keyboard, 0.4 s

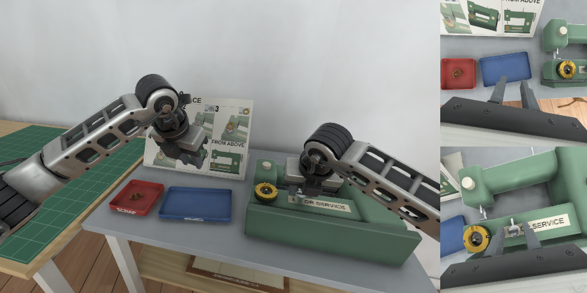R 210 365 402, 10 90 42, 97 0 -23, 38. L -70 292 432, 19 91 37, 90 0 -45, 30. Camera 497, 0 50 87, 100 0 0

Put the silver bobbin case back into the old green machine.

R> x38
